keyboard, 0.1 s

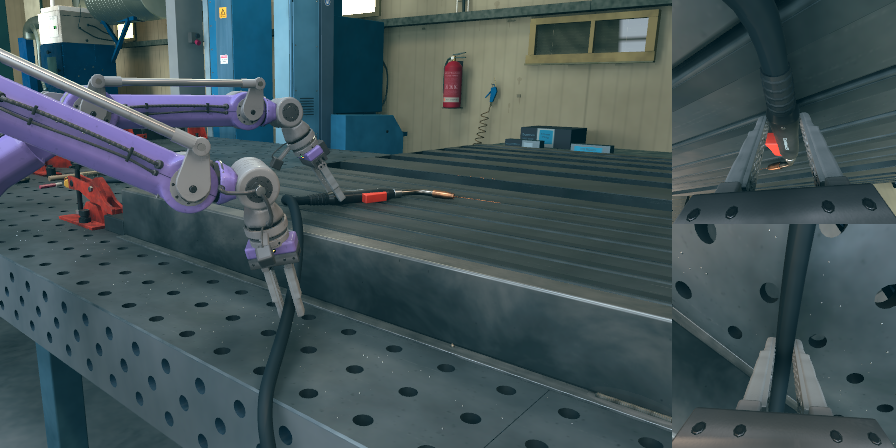R -74 369 942, 22 95 22, -98 20 8, 19. L 2 253 1418, 50 83 24, -42 0 91, 39. Camera 420, 0 23 97, 100 -1 0

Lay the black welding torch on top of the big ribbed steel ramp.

R> x19 L> x39
